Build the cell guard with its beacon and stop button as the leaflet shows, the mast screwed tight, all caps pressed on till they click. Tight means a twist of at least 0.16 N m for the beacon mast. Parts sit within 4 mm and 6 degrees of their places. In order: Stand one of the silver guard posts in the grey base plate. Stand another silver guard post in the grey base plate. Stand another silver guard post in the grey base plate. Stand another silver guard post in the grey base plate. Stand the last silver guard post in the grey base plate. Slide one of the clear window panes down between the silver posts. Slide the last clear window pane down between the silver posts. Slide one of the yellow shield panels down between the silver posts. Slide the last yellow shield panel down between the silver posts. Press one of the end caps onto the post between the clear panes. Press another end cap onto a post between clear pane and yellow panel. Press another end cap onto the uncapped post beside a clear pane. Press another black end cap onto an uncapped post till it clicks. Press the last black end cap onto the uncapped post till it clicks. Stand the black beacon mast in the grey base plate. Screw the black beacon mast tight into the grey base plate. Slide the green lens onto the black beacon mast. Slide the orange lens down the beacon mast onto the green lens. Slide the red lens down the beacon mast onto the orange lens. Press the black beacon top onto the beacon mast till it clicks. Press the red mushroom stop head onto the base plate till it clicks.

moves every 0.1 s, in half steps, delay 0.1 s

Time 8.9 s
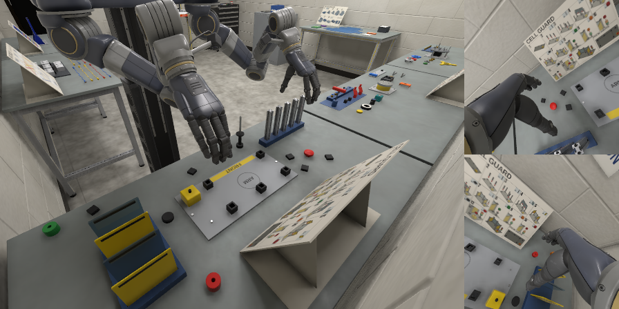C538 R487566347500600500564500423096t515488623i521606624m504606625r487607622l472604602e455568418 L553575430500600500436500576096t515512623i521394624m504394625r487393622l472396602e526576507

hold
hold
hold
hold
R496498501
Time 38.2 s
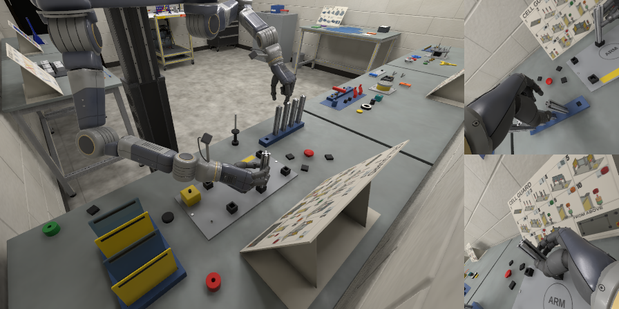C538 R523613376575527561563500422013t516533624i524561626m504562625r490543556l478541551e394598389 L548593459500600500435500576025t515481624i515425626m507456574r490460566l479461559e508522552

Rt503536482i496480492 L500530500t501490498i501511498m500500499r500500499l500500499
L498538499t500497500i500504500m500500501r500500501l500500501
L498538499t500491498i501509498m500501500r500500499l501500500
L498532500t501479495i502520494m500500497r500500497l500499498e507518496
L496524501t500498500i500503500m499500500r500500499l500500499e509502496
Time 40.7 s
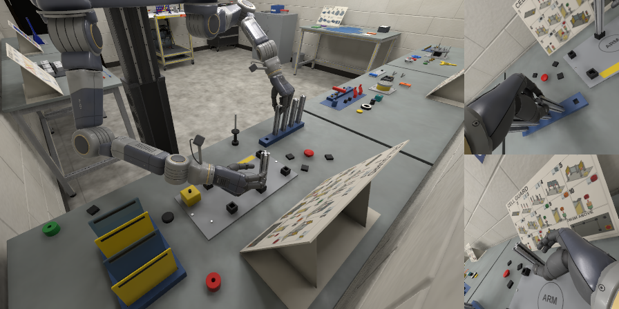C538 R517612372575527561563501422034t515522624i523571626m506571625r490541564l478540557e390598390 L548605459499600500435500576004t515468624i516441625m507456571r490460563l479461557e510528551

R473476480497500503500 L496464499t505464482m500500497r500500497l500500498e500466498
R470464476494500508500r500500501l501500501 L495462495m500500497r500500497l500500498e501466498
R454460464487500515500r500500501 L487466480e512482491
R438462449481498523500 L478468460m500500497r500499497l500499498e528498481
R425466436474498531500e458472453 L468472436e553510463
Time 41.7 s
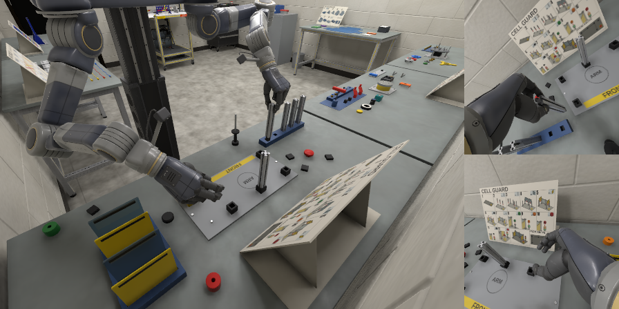C538 R485599344552574542563500422034t515522624i523571626m506571625r490540566l479540559e373586374 L535590430499600500435500576005t515467624i516440625m507455563r490458556l478459551e531525531

R423488438467498541500e475444455 L445490390r500498499e560514348
R421490437466498539500e475446463 L445492390e541510346
R421494437468498538500e474450469 L445494390e521510349
R423498436472498536500e476454477 L445496390e504510353
R429502443476498530500e478464485 L445498390e489508359
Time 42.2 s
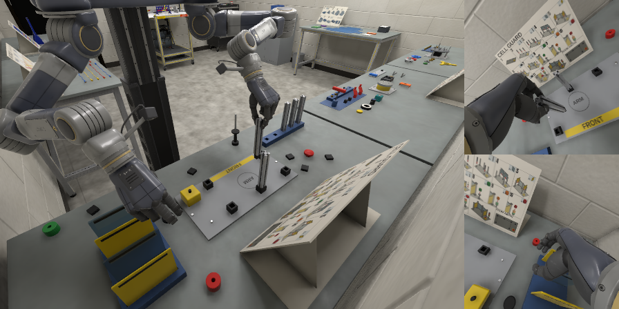C538 R462598325519597515564500423034t515522624i523571626m506571625r490540566l479540559e365572363 L520588399500600500435500576005t515467624i516440625m507455562r490457556l478458551e546529490

R436504449479500524500e478476493 L445500390e477508368
R449508459484500518500e483486498 L448504395498502499500e467508380
R459510467489500513500e488490501 L452504403e460508394
R473512480 L457506414e458510411
R481512490499500502500 L464508426e460512429
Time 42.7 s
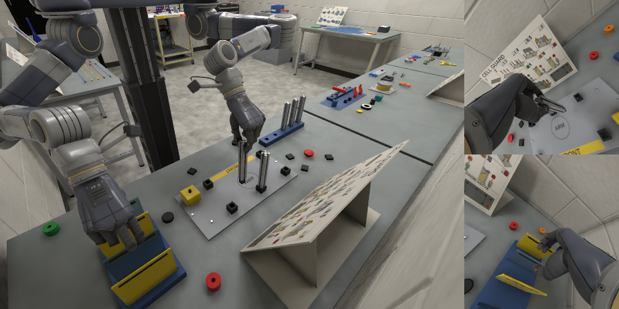C538 R447601312500600501564500423034t515522624i523571626m506571625r490540566l479540559e359566362 L506589370501600500435500576005t515467624i516440625m507455562r490457556l478458551e538531455

R491508498 L471512441e464508443
L479514454
R501500504 L487514472
L493514489
L498510499
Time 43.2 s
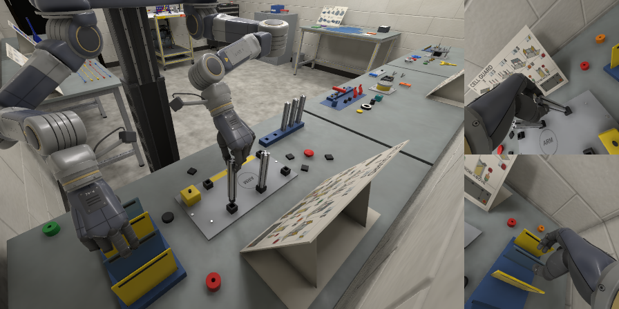C538 R445602311500600501564501424034t515522624i523571626m506571625r490540566l479540559e357566363 L500593356501600500435501576005t515467624i516440625m507455562r490457556l478458551e529534441

hold
L500500502
R500498502
hold
hold
hold
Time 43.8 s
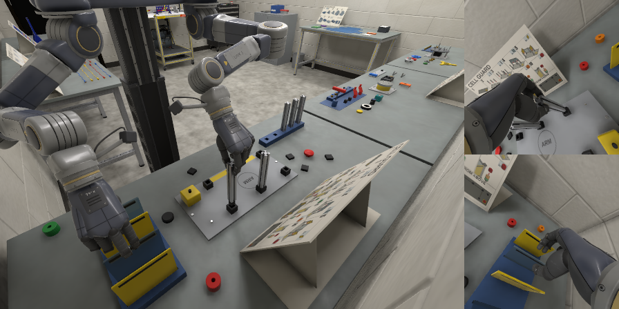C538 R445602311500600501564501424034t515522624i523571626m506571625r490540566l479540559e358566363 L499595356501600499435501576005t515467624i516440625m507455562r490457556l478458551e529535440

hold
L501498504
R501498504 L503498505
R501498506 L504498507
hold
R501498504
hold
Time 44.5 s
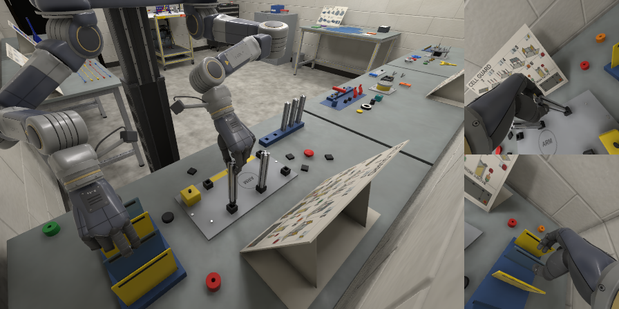C538 R445602311500600501564501424034t515522624i523571626m506571625r490540566l479540559e358567363 L500595356501600499435501576005t515467624i516440625m507455562r490457556l478458551e529535441

hold
L499500502500498500500
L499504504500496502500t506464482
L499508504500496502500
L501510504
L500510502
L500510502
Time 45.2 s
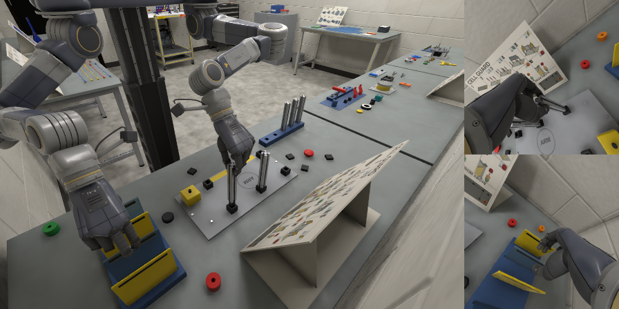C538 R445602311500600501564501424034t515522624i523571626m506571625r490540566l479540559e358566363 L500597356500600500433500575005t515467624i516441625m507455562r490457556l478458551e529536440

L499508502
L501508504
L501510504
L501510504
L499510504
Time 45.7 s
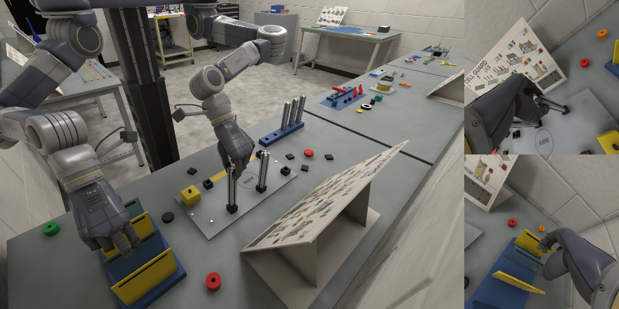C538 R445602311500600501564500424034t515522624i523571626m506571625r490540566l479540559e358566363 L500600356500600500433500575005t515467624i516441625m507455562r490457556l478458551e529538440

L499510502
L500508502
L500508502e497500497
L501508504e497496495
L501504504e500500500
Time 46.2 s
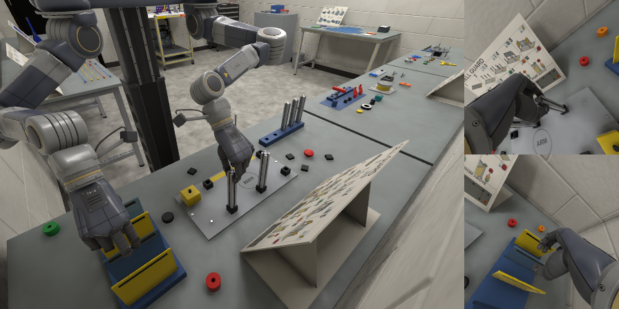C538 R445602311500600501564500424034t515522624i523571626m506571625r490540566l479540559e358566363 L500603356500600500433500575005t515467624i516441625m507455562r490457556l478458551e528539440

hold
hold
hold
Le497532503
Le495564512
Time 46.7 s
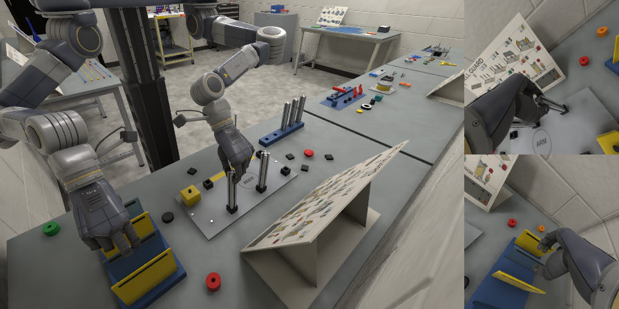C538 R445602311500600501564500424034t515522624i523571626m506571625r490540566l479540559e358566363 L500603356500600500434500575005t515467624i516440625m507455562r490457556l478458551e528539440

Le489574513
Le480576511
L499502502e473576508
Le469572509
Le467566510
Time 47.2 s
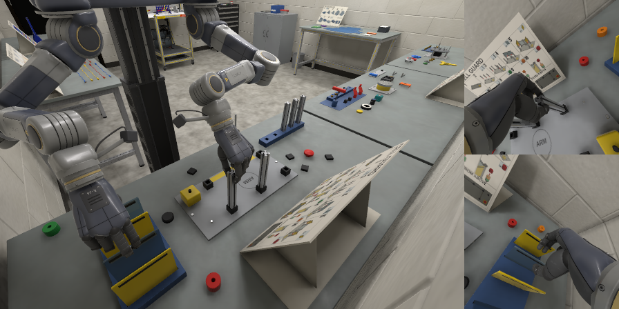C538 R445602311500600501564500424034t515522624i523571626m506571625r490540566l479540559e358566363 L499603356500600500434500575005t515467624i516440625m507455562r490457556l478458551e525557443

Le463562509
L501502504e458560506
Le454556507
Le452552505
L501504504t503480493i503518493e462538503
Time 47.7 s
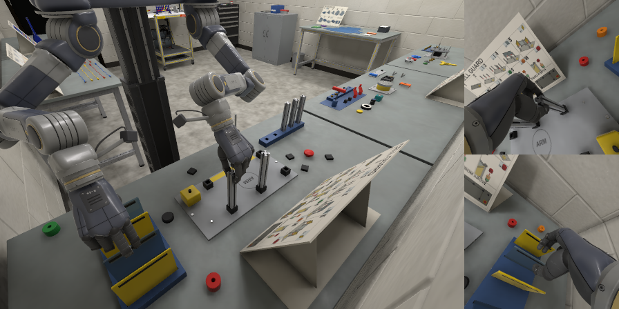C538 R445602311500600501564500424034t515522624i523571626m506571625r490540566l479540559e358566363 L500603356500600500433500575005t515467624i516440625m507455562r490457556l478458551e514574445

L501506506t499500500i500501500
Lt500502500i500499500
Lt500503500i500498500
Lt501503500i500497500
Lt500507500i499493500m500500502r500501502l500501501
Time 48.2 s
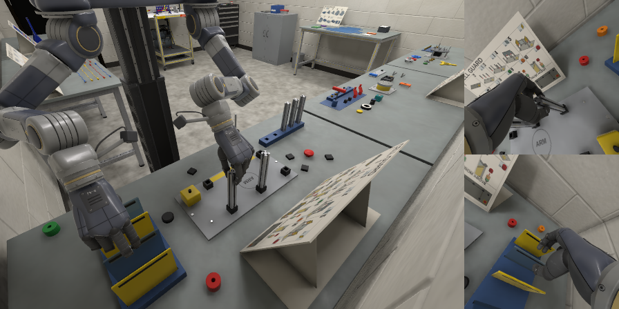C538 R445602311500600501564501424034t515522624i523571626m506571625r490540566l479540559e358566363 L500604356500600500433500575010t515471624i516437625m507455562r490457556l478458551e510579446

L499484504t500507500i499492500m500503504r500504504l500500503
L499462502m500501508r500501505l500501504
L508444515m500501507r500501503
L520440539m499500506r500499504l501502504e527482508
L535448568t500500501m500500502e537494534
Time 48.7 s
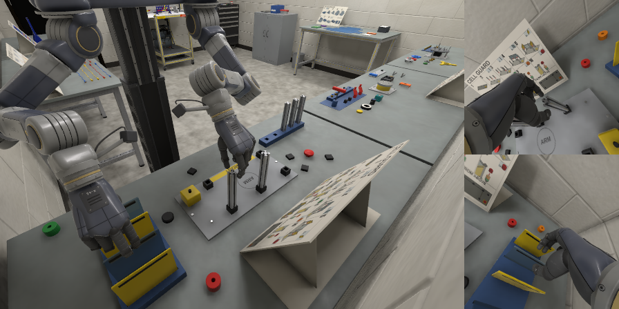C538 R445602311500600501564500424034t515522624i523571626m506571625r490540566l479540559e358566363 L501595358500600500433500575020t515478624i515429625m507457571r490459561l478459555e511577445

L550466597m500500502r500499503l501501503e536516563
L558482614t500499500m500499502r500500502e529532586
L559488619l500500502e518534592
L559490619r500501501l500500501e509534597
L559494619r500501501e497532597
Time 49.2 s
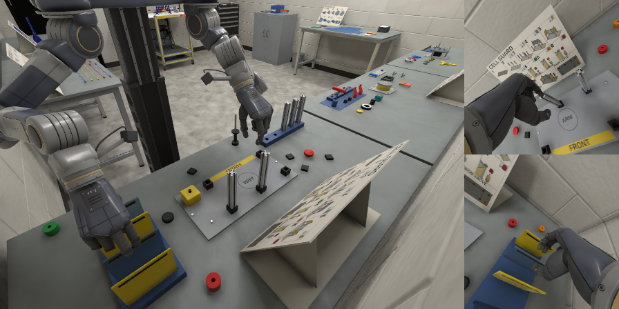C538 R445602311500600501564501424034t515522624i523571626m506571625r490540566l479540559e358567363 L515588386500600499433501575020t515477624i515429625m506456574r490459565l478461559e519581464

L561496619e486532598
L561498617e475530594
L561498617502500500500e466528588
L559500619e457524580
L559502619e451522571
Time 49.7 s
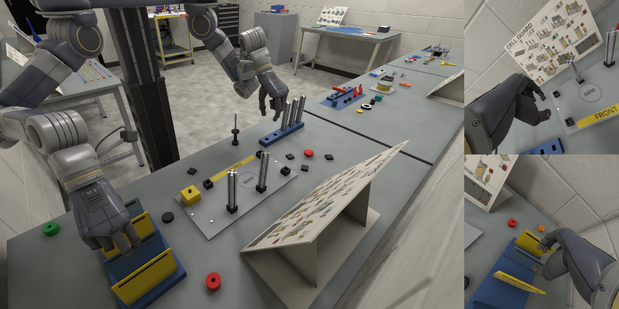C538 R445602311500600501564500424034t515522624i523571626m506571625r490540566l479540559e358566363 L532587418500600499433501575020t515477624i515429625m506456574r490460566l478461560e514590490

L559502617e451518561
L558504614
L558506612
L554508604
L547510592
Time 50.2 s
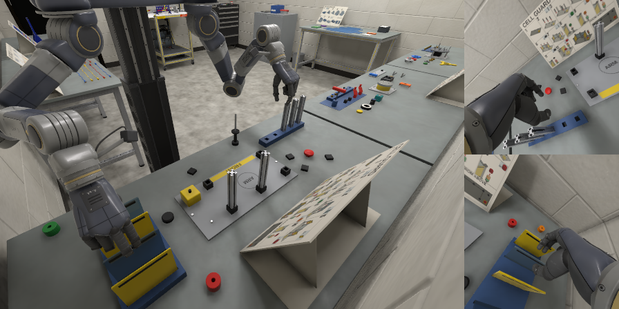C538 R445602311500600501564500424034t515522624i523571626m506571625r490540566l479540559e358566363 L548588449500600500433500575020t515477624i515429625m506456574r490460566l478461560e500595506

L539512577
L531512562
L522512548
L514514532
L509512519
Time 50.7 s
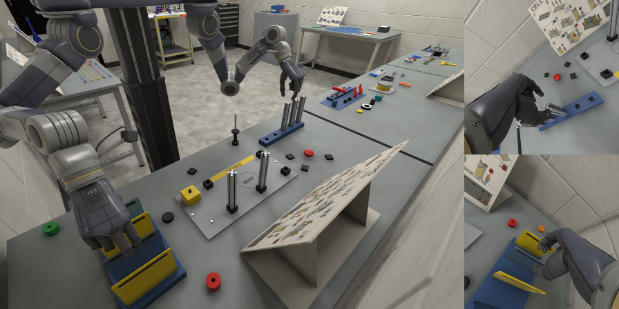C538 R445602311500600501564500424034t515522624i523571626m506571625r490540566l479540559e358566363 L557592467500600500433500575020t515477624i515429625m506456574r490460566l478461560e495596511

hold
L499502502
hold
hold
hold
hold
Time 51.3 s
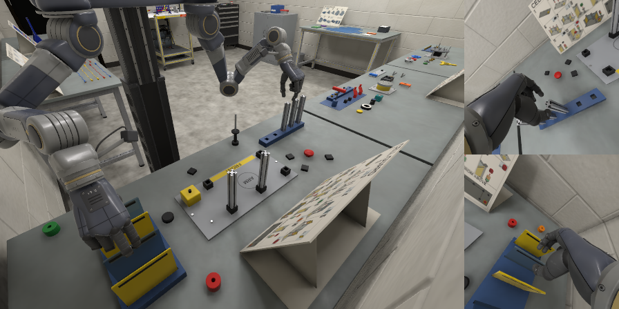C538 R445602311500600500564500424034t515522624i523571626m506571625r490540566l479540559e358566363 L558593468500600500433500575020t515477624i515429625m506456574r490460566l478461560e494597510

hold
L498500500
hold
L498500500
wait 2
L500514500500502500500t500498500i500503500
L500528500t500493499i501508499m500500498r500500499l501500498
L500536502500502500500t500497500i500503500m500500501r500500501l501500500
L499538502t500502500i500498500m500500501r500500501
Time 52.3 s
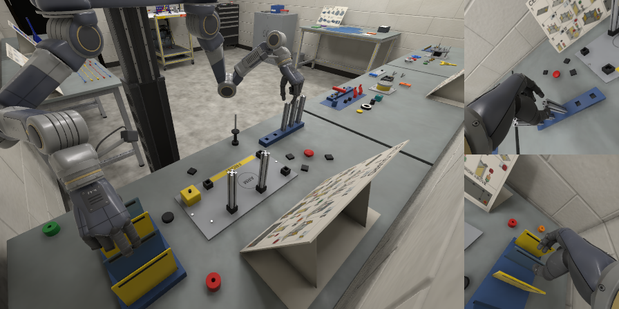C538 R445602311500600501564500424034t515522624i523571626m506571625r490540566l479540559e358566363 L558598467500600500434500575013t515473624i516434625m506456573r490460565l479461559e492598509

L499534502l500500501
L498524500
L499512502
L499504502
hold
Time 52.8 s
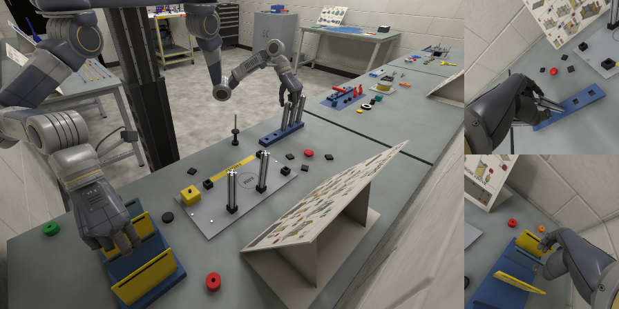C538 R445602311500600501564500424034t515522624i523571626m506571625r490540566l479540559e358566363 L558605468500600500435500576018t515476624i516430625m506456574r490460566l479461560e486600505

hold
L500500502t500495500i500505500
hold
L499500502i500505500
Lt500497500i500505500
Lt500497500i500505500
Lt500497500i500505500
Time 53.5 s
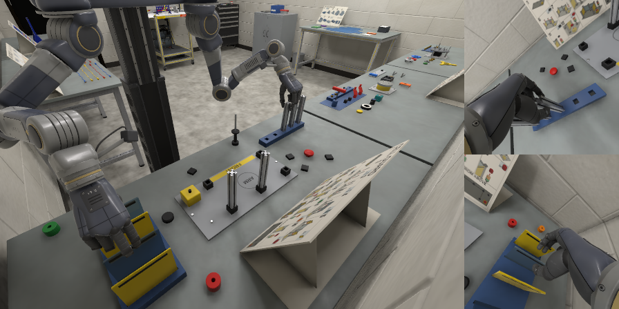C538 R445602311500600501564500424034t515522624i523571626m506571625r490540566l479540559e358566363 L558605468500600500435500576011t515471624i516436626m506456574r490460566l479461560e486601505

Lt500501500i500501500
Lt501487496i502514495m500500498r500500498l500500499
Lt502475491i504525489m500500497r500500497l500500497
Lt504466485i507532483m500500497r500500497l501500497
L498486500t504467485i503532483m500500497r500500497
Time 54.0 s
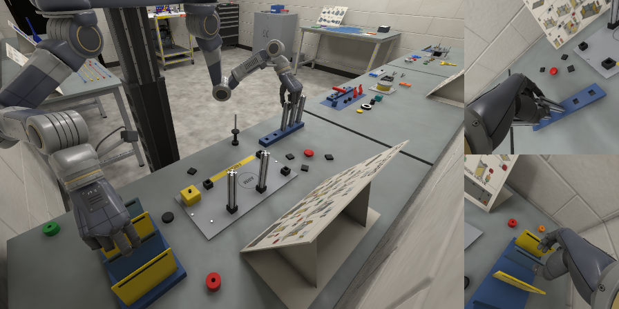C538 R445602311500600501564500424034t515522624i523571626m506571625r490540566l479540559e358566363 L558605468500600500435500576006t515469624i519440625m506456573r490460564l479461558e486601505

L498470500t505464482i502535479m500500497r500500497l501499497
L498462500i506534480m500500497r500500497
L498464499t505471487i505528486m500500497r500500497l500500498
L496464482t504479492i504521491m500500497r500499497l500500498
L495464462t504475490i504525489m500500497l500500498
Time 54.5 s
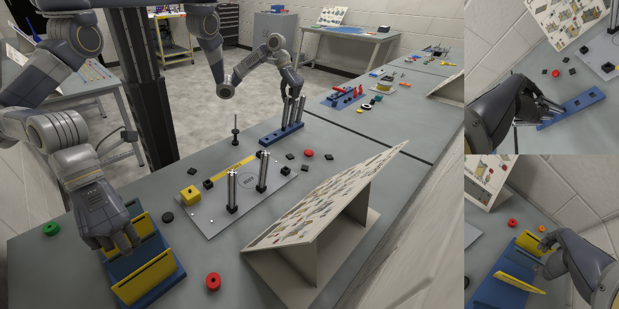C538 R445602311500600500564500424034t515522624i523571626m506571625r490540566l479540559e358566363 L558598467500600500435500576005t515468623i516441625m507456568r490460560l479460554e491598508

L491466438t505471487i502529485m500500497r500499498l500499498
L488470416t508468485i499532482m500500497r499499498
L484476397t510465483i504535480m500499498l500499499e552482484
L481482385r500499499l500499499e557478474
L482488381498502499500i507534481r500499499e557478462
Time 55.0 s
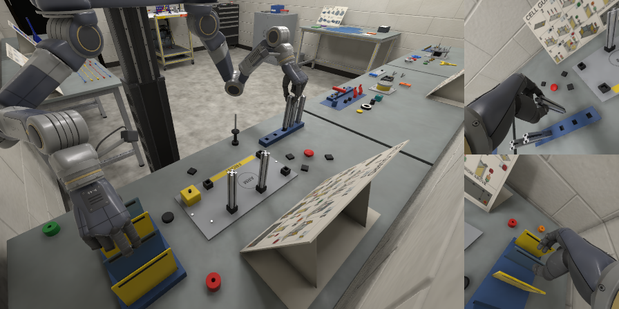C538 R446602311500600500564500423034t515522624i523571626m506571625r490540566l479540559e358566363 L556590448500600501435499576005t515468623i516441625m507456563r490458557l478459552e503594506

L482492383
L483496387
L483500393
L485504405
L489508420
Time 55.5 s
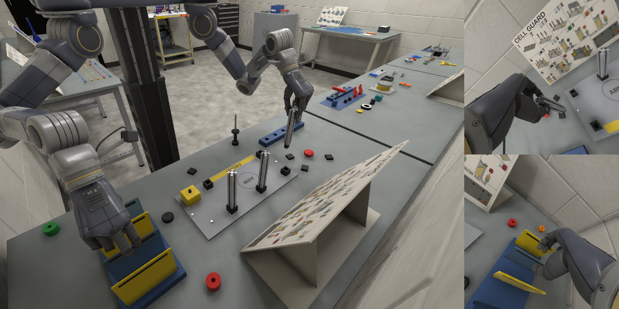C538 R446602311500600500564501424034t515522624i523571626m506571625r490540566l479540559e358566363 L551588416500600500435500576005t518468624i516441625m507455563r490458556l478458551e518587493

L491514436498500499500t503464482r500499500
L493518452
L495518472
L497516488
L498512499
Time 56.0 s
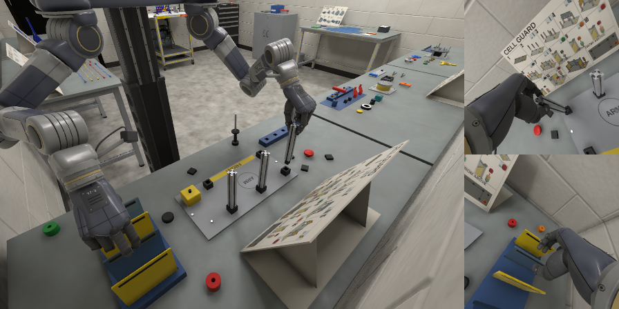C538 R445602311500600501564501423034t515522624i523571626m506571625r490540566l479540559e358566363 L549593399501600500435501576005t517468624i516441625m507455563r490457556l478458551e520585483

hold
L500500502
Le507496502
hold
hold
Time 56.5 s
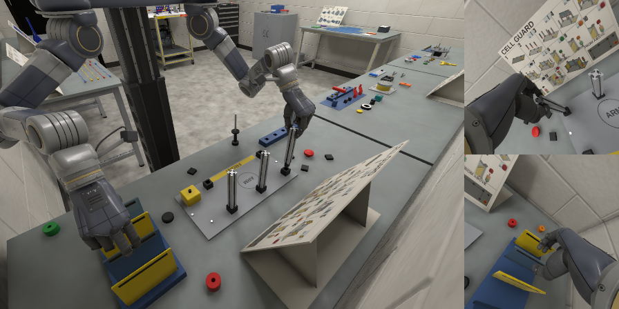C538 R445602311500600501564500424034t515522624i523571626m506571625r490540566l479540559e358567363 L549594398501600499435501576005t517468624i516441625m507455563r490457556l478458551e520586484

hold
L499502504500502500500
L501506504498504500500
L501508504499504502500
L501508504
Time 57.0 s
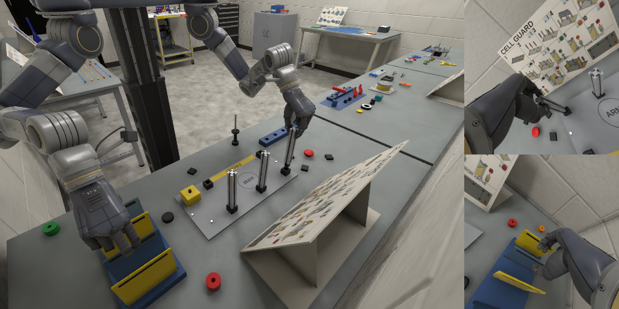C538 R445602311500600501564500424034t515522624i523571626m506571625r490540566l479540559e358567363 L549595398501600499436501577005t517468624i516441625m507455563r490457556l478458551e519586484

L499510502
L499510502
L499510502
L499510502
L500510502
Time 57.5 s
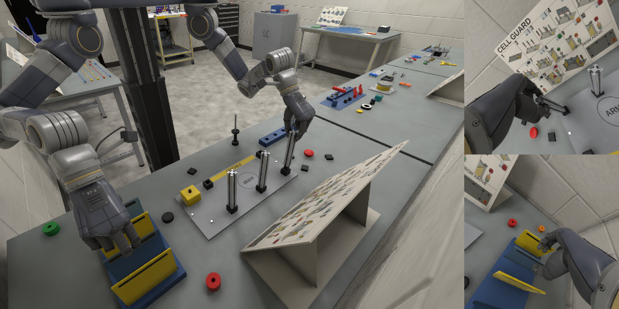C538 R445602311500600501564500424034t515522624i523571626m506571625r490540566l479540559e358567363 L549598399500600499437501578005t517468624i516441625m507455563r490457556l478458551e518588485

L500510502
L499508502
L499508502
L499510502
L499510502
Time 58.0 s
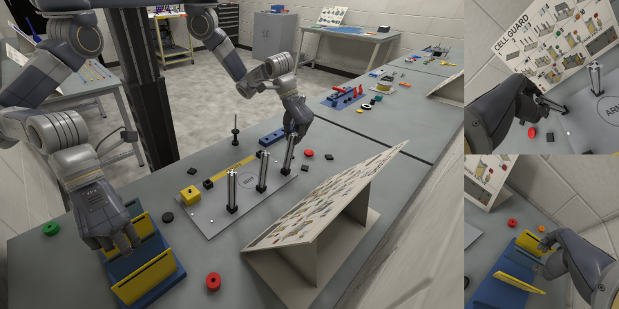C538 R445602311500600501564501424034t515522624i523571626m506571625r490540566l479540559e358567363 L549601399500600499437501578005t517468624i516441625m507455563r490457556l478458551e516589486

L500510502
L500506502
Lt503465482
hold
hold
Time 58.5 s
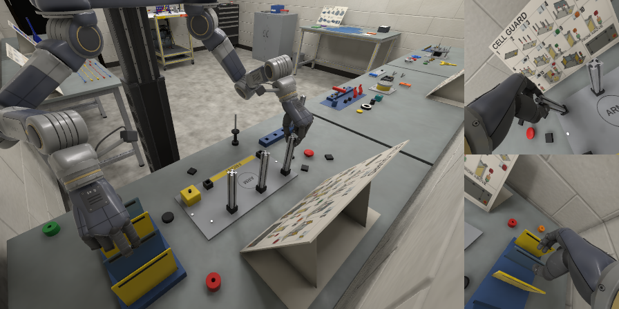C538 R445602311500600500564500423034t515522624i523571626m506571625r490540566l479540559e358567363 L549603399500600499437501578005t516468623i516441625m507455563r490457556l478458551e515590486

L499504502t502475490i505526488
L499506502t500492498i501508498
Lt500501500i500499500
Lt500502500i500498500
Lt501503500i500497500
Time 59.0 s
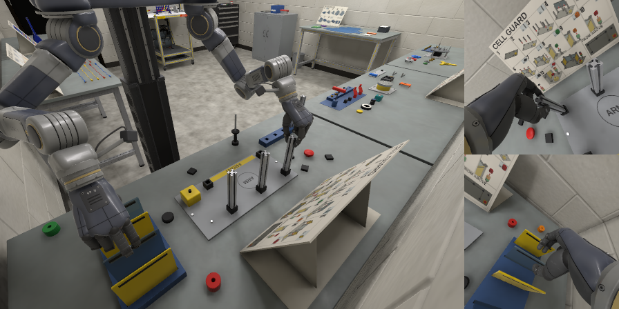C538 R445602311500600501564500424034t515522624i523571626m506571625r490540566l479540559e358567363 L549603399500600499437501578008t516470624i515438625m507455563r490457556l478458551e515590486

L500498502t500504500i500497500
L499476502t500508500i500492500m500499504r500500503l501502503
L499452504t499506501m500500505r500502506l500502505
L501434514m500501508r500504505l500501504
L507424529m500502507r500502505l500500502e537468501
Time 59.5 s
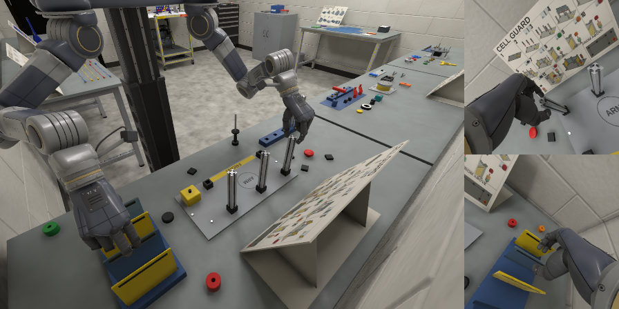C538 R445602311500600501564500424034t515522624i523571626m506571625r490540566l479540559e358567363 L549597399500600499437501578020t516477624i516430625m507455567r490458560l478460555e517588485

L514432560r500501504l500500502e526476523
L522446593m500500502r500499503e508490543
L527462613500498500500m500500501r500500502
L528476619l501500502
L528486619502498501500
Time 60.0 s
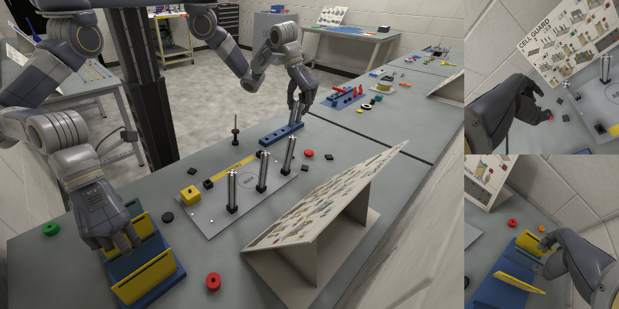C538 R445602311500600501564500424034t515522624i523571626m506571625r490540566l479540559e358566363 L555582421500600498436502577020t516478625i516429625m507457573r490460565l478460557e521584493

L530492618m500500501
L531500620502498500500l500500501e470510555
L528506619502496500500e465510552
L527512613
L525516605
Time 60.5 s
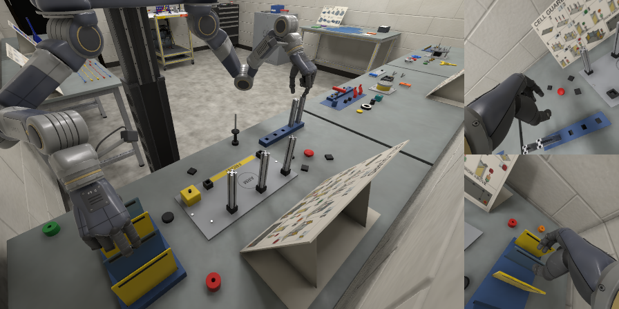C538 R445602311500600501564500424034t515522624i523571626m506571625r490540566l479540559e358567363 L563582453500600500434501576020t516478625i516429625m507457574r490460566l479461559e512588508

L522522591500498500500
L519528578
L514532558502498500500
L510532541
L506528525
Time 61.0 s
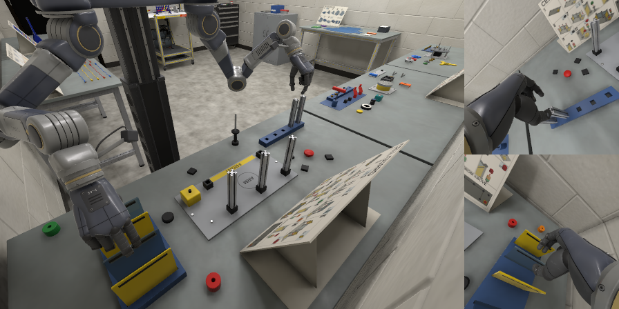C538 R446602311500600500564500424034t515522624i523571626m506571625r490540566l479540559e358566363 L569589474500600500433500575020t516478625i516429625m507457574r490460566l479461559e503591514

L501522514
L499514504
hold
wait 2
L499500502
hold
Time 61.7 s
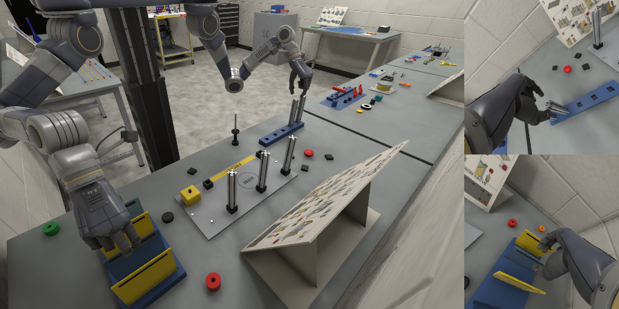C538 R445602311500600500564500424034t515522624i523571626m506571625r490540566l479540559e358566363 L569594477500600500433500575020t516478625i516429625m507457574r490460566l479461559e500593513

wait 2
L497514503t500496499i500502499
L497528503t500491499i500507499m500500498r500499498l500500499
L497536503t500497500i500502500m499500500r500499500l500501500
L499536502t500493499i500506499m500500498r500500499l500500499e478510495
L498532500t499504501i499497501m500500501r500500501l501500501
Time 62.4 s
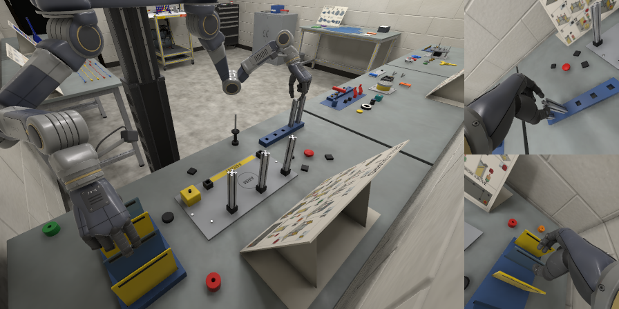C538 R445602311500600500564500424034t515522624i523571626m506571625r490540566l479540559e358566363 L569599477500600500433500575012t516472624i516433625m506457573r490459565l478461559e496596511

L498524500
L498514500r500500501l500500501
hold
hold
hold
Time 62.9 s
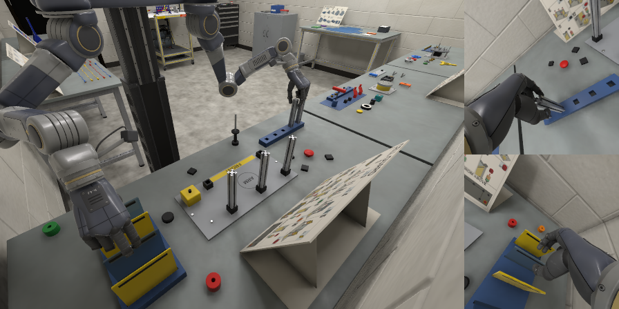C538 R445602311500600500564500424034t515522624i523571626m506571625r490540566l479540559e358566363 L569605477500600500433500575017t515476625i515431626m506457574r490460566l478461560e492597510

Lt500492500i500506500
L499500502
Lt500492500i500507500
Lt500493500i501507500
Lt500498499i500503499
Lt502484494i503517494m500500499r500500499l501500498
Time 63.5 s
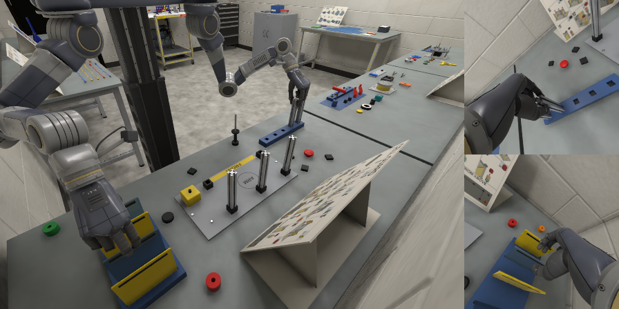C538 R445602311500600500564500424034t515522624i523571626m506571625r490540566l479540559e358566363 L569605477500600500433500575006t515468626i515437626m506457574r490460566l478461560e492597510

Lt504469486i506530486m500500497r500500497
Lt506460479i508537479l501500497
Lt505462480m500500497r500500497
L498496500t505462480i508537479m500500497r500500497l501500497
L498484500m500500497r500500497
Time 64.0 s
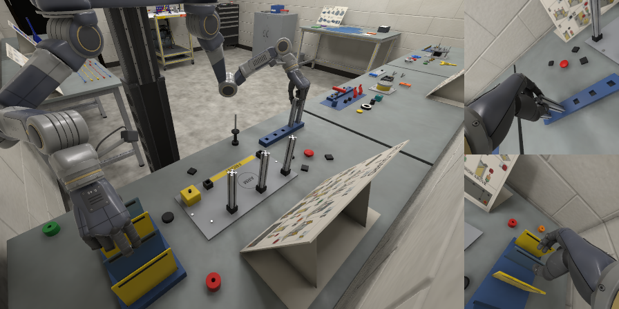C538 R446602311500600501564501424034t515522624i523571626m506571625r490540566l479540559e358566363 L569605477500600500433500575003t515465624i515439625m507457571r490460562l479461556e492597510

L499470502m500500497r500500497l500500498
L498464500m500500497r500500497l500500498
L495462495500502502500
L481466482500506502500m500500497r499499498l500499498
L465470467498512500500
